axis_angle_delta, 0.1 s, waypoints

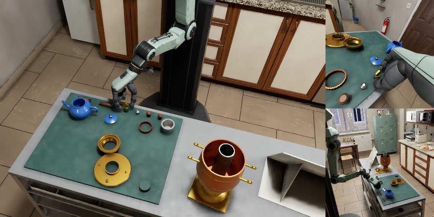R 486 -109 47, 27 21 -94, 60 -80 0, 21, tips 20 28 148, 20 83 150, 8 52 89, -13 49 79. Base. Camera 1274 299 1093, -61 -18 -77, -33 94 4

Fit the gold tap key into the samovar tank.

position: 0.0 0.0 -0.2; rotation: -0.74 -0.31 0.59 0.3; gripper: 2.0; thumb: 0.0 0.3 0.1; index: 0.0 0.0 0.0; middle: 0.1 0.0 0.1; ring: 0.0 0.0 0.0
base: 0.0 0.0 0.0
